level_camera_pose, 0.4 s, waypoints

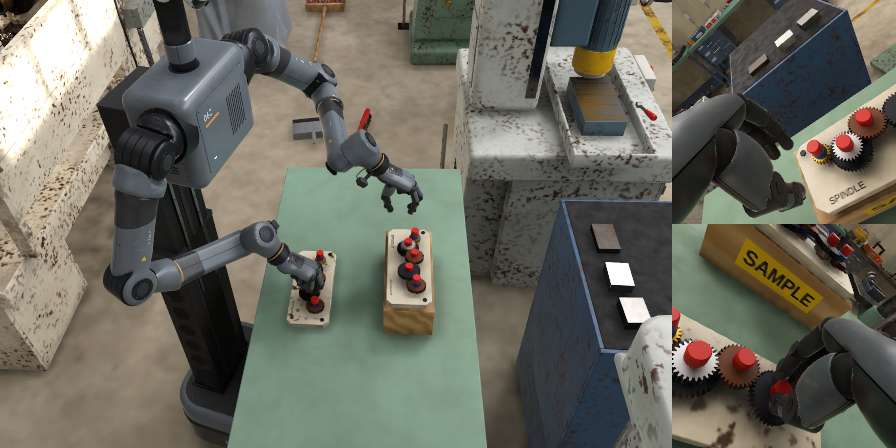R -142 1299 1083, 4 100 -1, 97 -4 -25, 9, tips 17 33 123, 25 59 125, 6 59 124, -14 43 56. L 115 1135 1212, 0 100 0, -100 0 4, 36, tips 17 -20 123, 26 -73 125, 6 -73 124, -13 -41 66. Base. Camera 1358, -4 70 71, 100 5 0
R465825521504600499597496475009t500500500i500500500m500500500r500500500 L529784553500600500400500504036t500500500i500500500m500500500r500500500 B500500500

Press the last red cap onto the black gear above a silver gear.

R465825521503600499597496475011t500499500i500502500m500502500 L529784553500600501400500504037
